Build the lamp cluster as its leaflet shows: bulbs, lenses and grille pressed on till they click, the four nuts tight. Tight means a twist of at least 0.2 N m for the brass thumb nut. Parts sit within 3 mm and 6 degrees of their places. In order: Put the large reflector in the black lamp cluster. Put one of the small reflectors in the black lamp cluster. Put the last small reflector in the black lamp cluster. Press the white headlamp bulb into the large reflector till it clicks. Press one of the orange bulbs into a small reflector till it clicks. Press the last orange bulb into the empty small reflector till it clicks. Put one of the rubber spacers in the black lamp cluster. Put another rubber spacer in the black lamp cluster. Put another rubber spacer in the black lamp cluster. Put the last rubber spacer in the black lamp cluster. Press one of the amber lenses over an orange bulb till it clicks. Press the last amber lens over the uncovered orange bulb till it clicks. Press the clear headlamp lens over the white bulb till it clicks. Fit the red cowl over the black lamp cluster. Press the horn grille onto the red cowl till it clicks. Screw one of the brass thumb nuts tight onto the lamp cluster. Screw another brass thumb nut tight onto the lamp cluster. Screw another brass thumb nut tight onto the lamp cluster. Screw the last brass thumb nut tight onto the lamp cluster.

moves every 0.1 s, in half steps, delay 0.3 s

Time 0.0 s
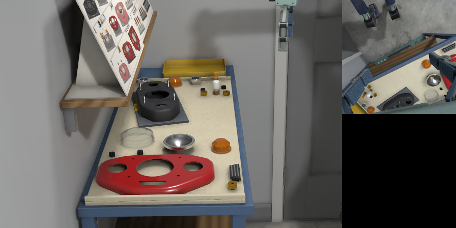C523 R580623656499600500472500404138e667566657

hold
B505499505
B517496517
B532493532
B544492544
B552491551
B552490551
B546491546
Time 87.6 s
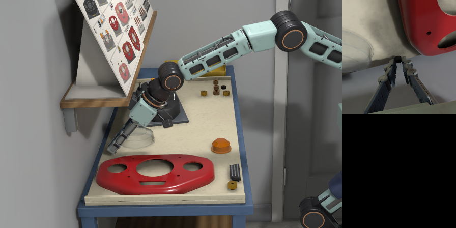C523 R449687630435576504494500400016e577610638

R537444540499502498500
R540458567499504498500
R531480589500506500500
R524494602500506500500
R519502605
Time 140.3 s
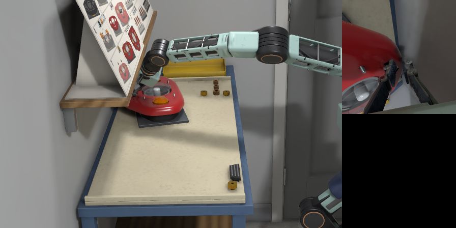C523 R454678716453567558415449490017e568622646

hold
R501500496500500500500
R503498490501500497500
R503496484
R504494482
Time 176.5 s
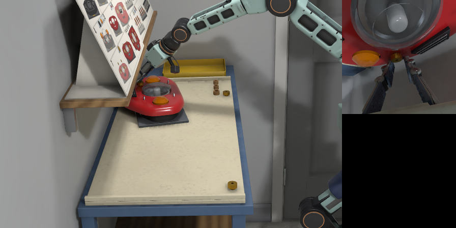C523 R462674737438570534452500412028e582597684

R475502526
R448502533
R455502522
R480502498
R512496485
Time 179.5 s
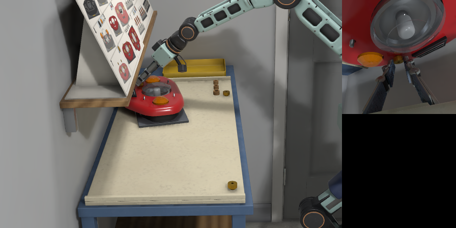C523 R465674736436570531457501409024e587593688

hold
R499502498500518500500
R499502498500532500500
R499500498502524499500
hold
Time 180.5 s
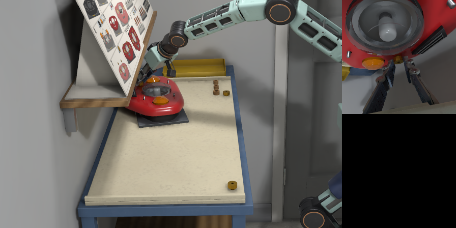C523 R465674735447570548432500426024e579599670

R497500499499518503500
hold
hold
hold
hold
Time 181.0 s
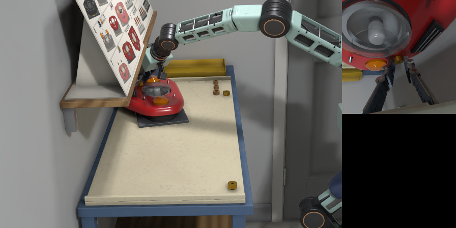C523 R464674735458570557419500441024e573606664

R499502498
hold
hold
R499502498500502500514
R499502498500502500506
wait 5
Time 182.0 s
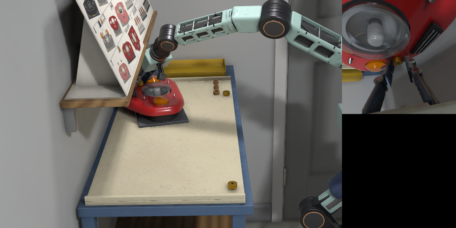C523 R464674734459570558419500442030e573607663

hold
R501500502
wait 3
R513488489506496504500
R530476481511490507504
R542464488508480504500
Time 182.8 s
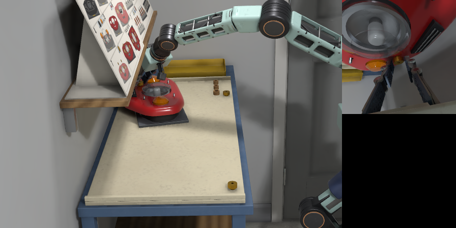C523 R464674735459570558418500442030e573607663

R548464509499470498500
R552464541496464495500
R552464565496464495500
R546472577496464495500e570452622
R539480577496462495500e561474621
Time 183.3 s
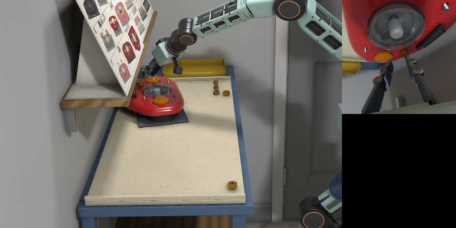C523 R474667734447567552430501429034e584593661

R531494572496462493500e550490616
R527506565496462493500e542506615
R518514557496462495500
R513520555496460495500
R507522551497462497500
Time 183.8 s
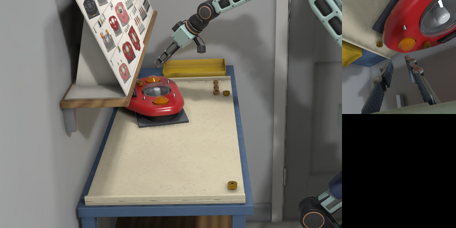C523 R484662752438571533455502411034e600582690

R503530552497462497500
R497540552499462496500
R490550552499464496500
R484554539497476497500
R481552525
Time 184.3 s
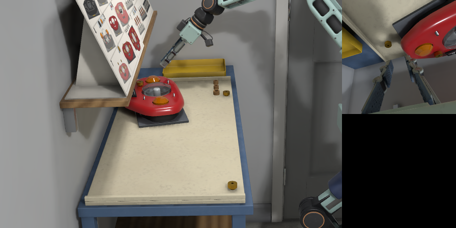C523 R487669768434575506493502400034e606593718

R484532510500498500500
hold
hold
hold
R494516500
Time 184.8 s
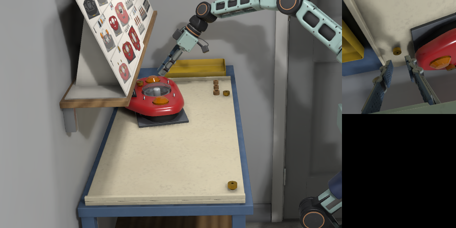C523 R484680775436577495508500400034e600611730

R487532500
R482542498
R485538499
R489530499
R492522501
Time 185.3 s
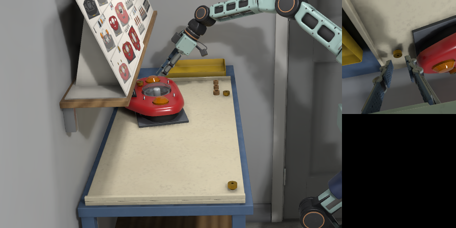C523 R482685775436577495508500400034e598613731

R496510499
hold
hold
R500500500500500500479
R500500500
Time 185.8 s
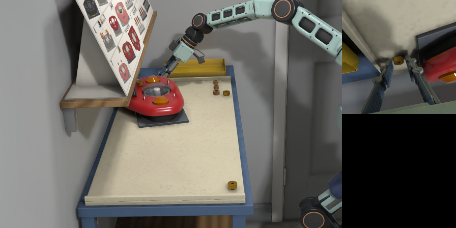C523 R479691775436576495508501400034e596618731

hold
hold
hold
hold
R502498499
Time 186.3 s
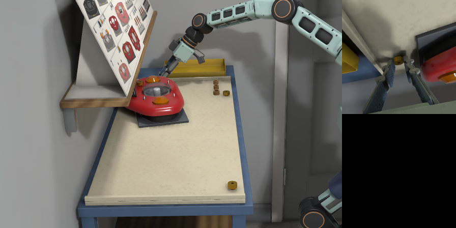C523 R479690775436577495508501400024e596618731

R504486501
R509474501
R507480502
hold
R500502500
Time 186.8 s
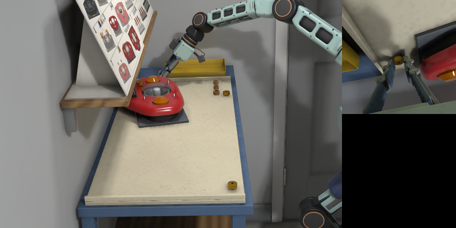C523 R480689775436576496508501400024e596617731

hold
R500494500
R504472499500502500500
R504448492
R495430474500504500500
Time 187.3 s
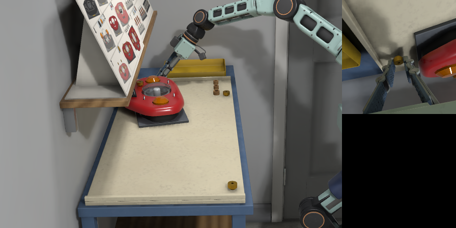C523 R481687775436576495508501400024e597616731

R483426451500504500500
R479436427500504500500
R480456416499504498500
R485472408499504498500
R491482401500504500500
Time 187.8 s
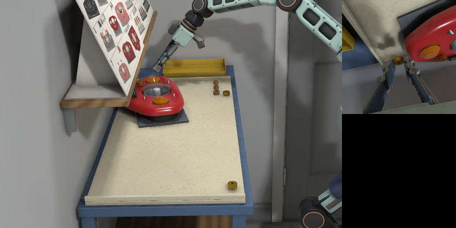C523 R479671767435576498505501400024e598607725

R497488399500504500500
R496492398499504498500
R495494398499504498500
R491494400500504500500
R484496400500504500500
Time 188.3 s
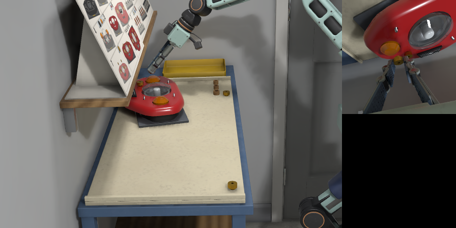C523 R476665741435576500500500400024e600592711

R480498399499504498500
R482508405499504498500
R485514412500504500500
R490526440
R496530470
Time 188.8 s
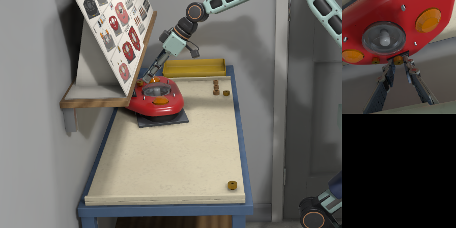C523 R473664717436577502497500400024e599585695

R499522490500500500500
hold
hold
hold
R499508498
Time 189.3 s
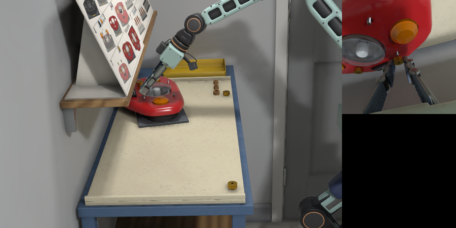C523 R470670703436576504495500400024e596585687

R499516498
R498514501
hold
R500498500
hold
hold
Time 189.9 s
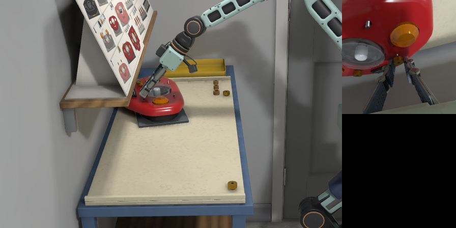C523 R470672703436577504495500400024e595586687

hold
R500504500
R500508500500504500500
R499508498500516500500
R499504498500530500500
R499504498500538500500
R499502498500538500514
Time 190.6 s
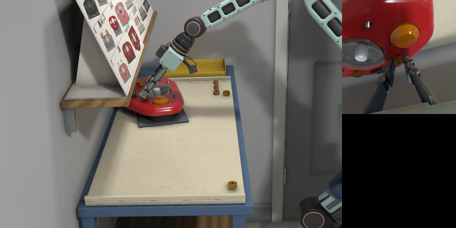C523 R470673703436577504493500400024e594586686

R499502498500522500504
hold
hold
R501502497500500500500
R515502488500506500500
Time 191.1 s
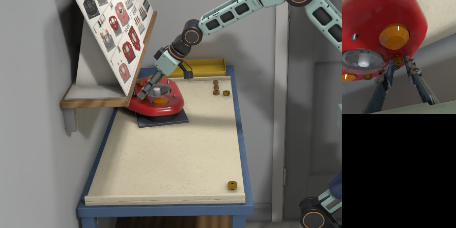C523 R470673702439576521466500406028e591586669

R526504483500510500500
R523502492
R507500508500502500500
R474500524
R446500527
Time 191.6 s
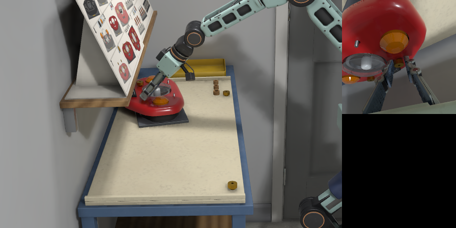C523 R473674701440576524462499408028e592585665

R453502518
R482502498
R526498476
R556498472
R548498486
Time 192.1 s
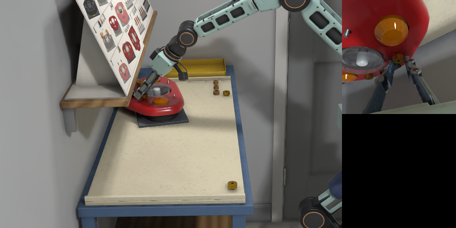C523 R466674704441577525461500408028e587590667

R516500505
R472502522
R446502527
R455502516
R484502497
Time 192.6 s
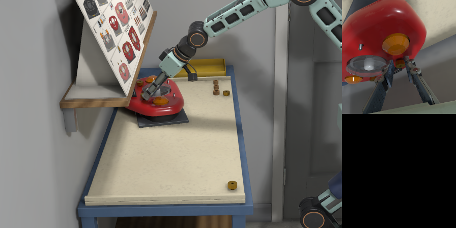C523 R474674701440576525461499408028e593585665

R526498478
R556498472
R547498484
R516500505
R472502524
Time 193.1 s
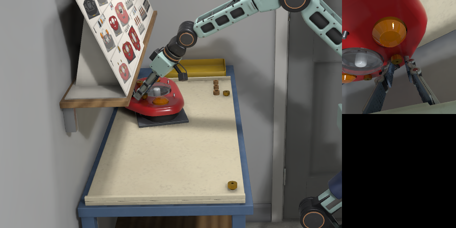C523 R468674703440576525461500408028e589588666

R444500528
R453502516
R484502497
R526498476
R554498473
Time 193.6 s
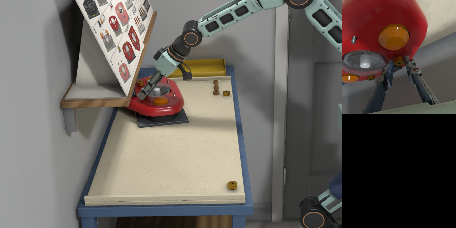C523 R468674703440576524461499408028e589588667

R548498486
R516498505
R474500522
R444502528
R453502518
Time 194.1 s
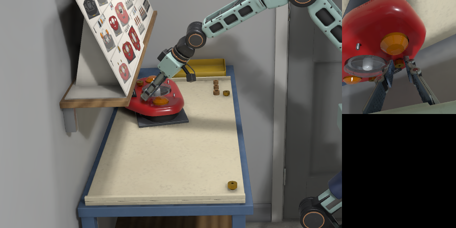C523 R474674700440576525461499408028e593585664

R484502497
R526498476
R554500473
R548500486
R516500505
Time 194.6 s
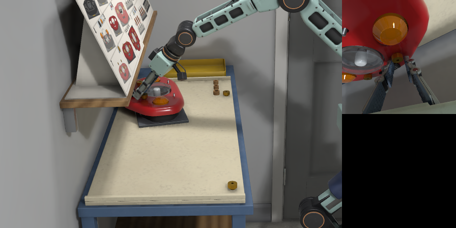C523 R466674704441576525461499408028e587590667

R474502524
R444502528
R453502516
R484500497
R526498476
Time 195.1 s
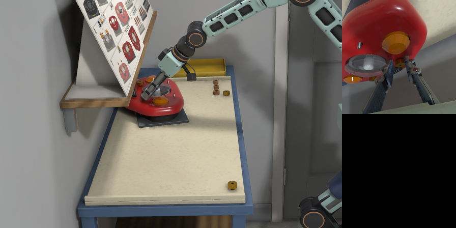C523 R472674702440576525461499408028e591586666

R554500473
R547498484
R518498504
R474502524
R444502528
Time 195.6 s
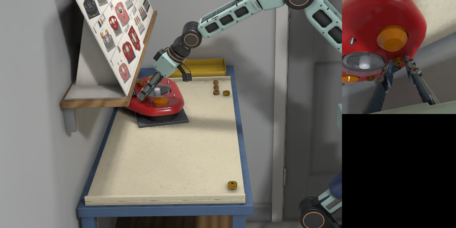C523 R472674701440576525461499408028e591586665

R453504518
R482502498
R526498476
R556498472
R545498484
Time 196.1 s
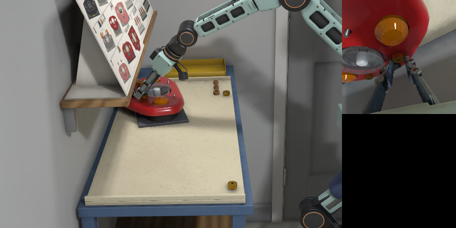C523 R467674704440576525461499408028e587590668

R515500506
R474502524
R446500527
R453502516
R480502498
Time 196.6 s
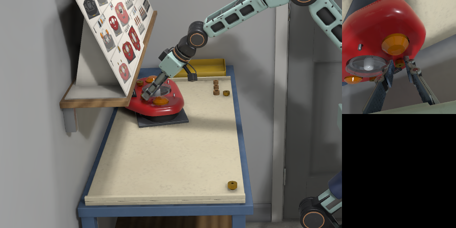C523 R474674701440576525461499408028e593585665

R511498488
R530500490
R523498494
R508500499
hold
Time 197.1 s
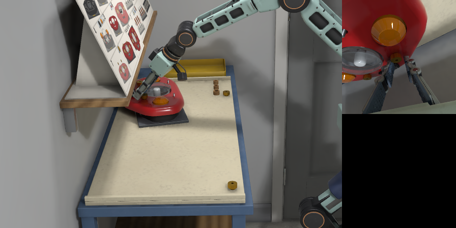C523 R467674703441576525461499408028e588589667

hold
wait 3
R499500498
hold
hold
hold
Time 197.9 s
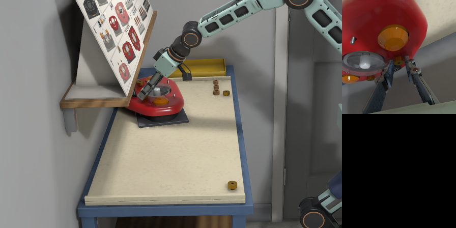C523 R470674702440576525461499408028e590587666

R516500490
R528500482
R523498492
R506500506
R474502524
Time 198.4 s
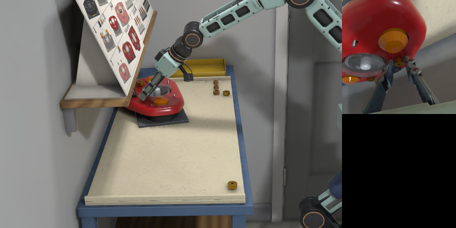C523 R472674701440576525461499408028e591586665

R446502527
R455502516
R484500495
R526496476
R554500473
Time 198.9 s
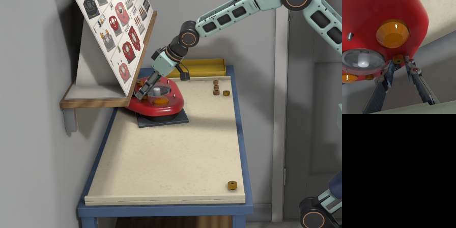C523 R467674704440576525461499408028e589588667

R547500484
R518500502
R474500522
R444500528
R455502516
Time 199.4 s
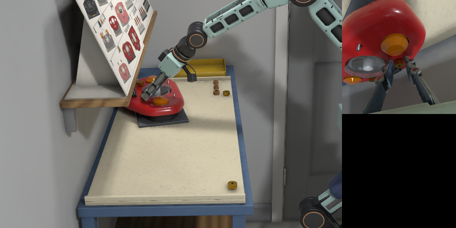C523 R474674700440576525461499408028e593585664

R485500494
R527498474
R556500472
R547500484
R516500503
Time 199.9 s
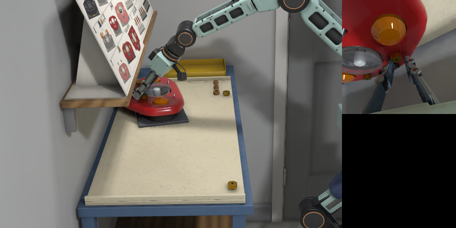C523 R466674703440576525461500408028e587590667

R474502524
R446502527
R455502516
R484500495
R525496474
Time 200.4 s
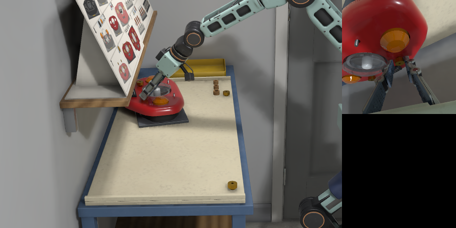C523 R470674702440576525461499408028e591586666

R556500472
R547500484
R516498503
R474500522
R446502527
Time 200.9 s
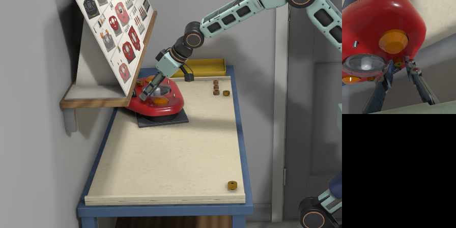C523 R473674700440576525461499408028e591586665

R455504516
R484502495
R526498476
R556498472
R547498484
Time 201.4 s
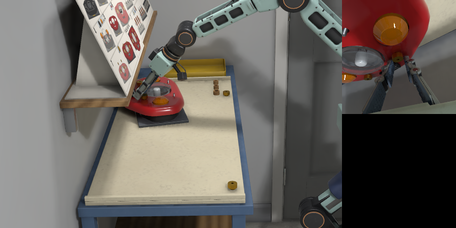C523 R466674704441577525461499408028e587590668

R520500502
R476500521
R446500527
R453502516
R482502498
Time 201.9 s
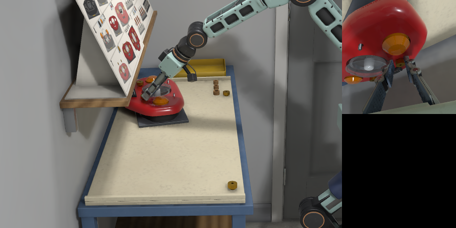C523 R473674701440576525461499408028e593585665

R512496485
R530500490
R523500494500490500500
R510500499500482500500
R501500504500478500500
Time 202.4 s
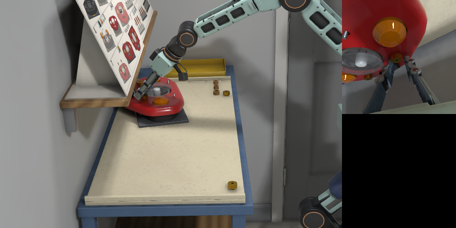C523 R468674703440576525461499408028e588589667

R500500500500478500500
R500498500500486500500
R500500500
hold
R500500500500500500489
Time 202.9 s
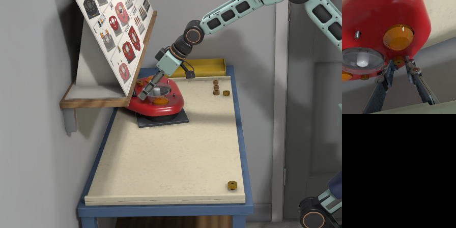C523 R470674703437576516476500403028e592586675

hold
R500500500
hold
hold
R500500500
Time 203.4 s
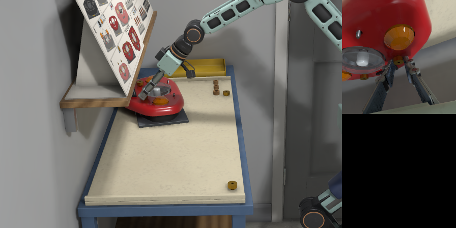C523 R470674702437576515477500403025e592586676

R500500500500502500490
R499502498500516500500
R499502498499532498500
R499502498499538498500
R499502498500538500500
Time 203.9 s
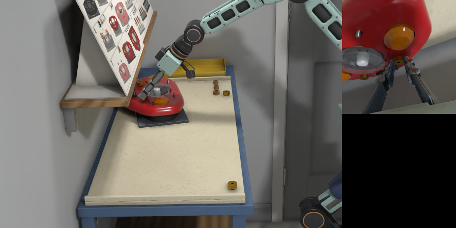C523 R470674702437576516475500403024e592586676

R499500498499540503500
R499500498498540501500
R499500498498526501500
hold
hold
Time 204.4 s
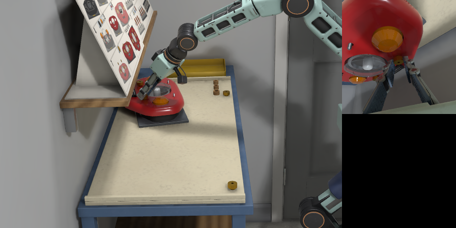C523 R470674702446576536444500417024e587590657

R499500498500520500500
R499500496500532500500
R499500496501526502500
hold
hold
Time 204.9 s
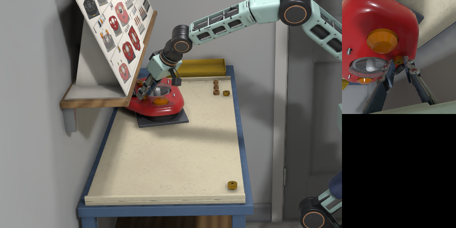C523 R469674702453576544432500427024e584595651

hold
R499500498498518501500
R499500496498532501500
R499500496498524501500
R499500498
